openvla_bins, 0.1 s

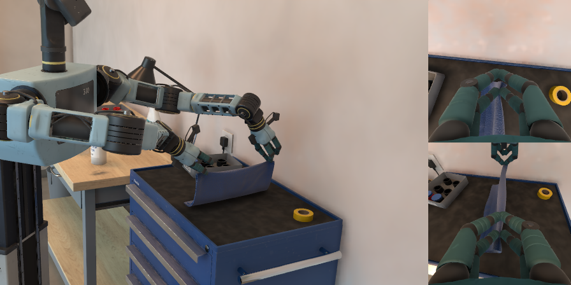R -26 75 1676, 60 44 67, 64 25 -73, 0, tips 19 -3 131, 19 6 133, -19 8 132, -19 -8 132. L 201 43 1836, 41 72 55, 57 27 -78, 0, tips 19 3 130, 19 -6 133, -19 -7 132, -19 7 132. Camera 707, 5 -96 -29

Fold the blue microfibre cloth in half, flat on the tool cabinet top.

133 141 124 126 127 130 0 128 128 128 128 128 128 128 128 128 128 128 128 133 141 124 128 128 128 0 128 128 128 128 128 128 128 128 128 128 128 128
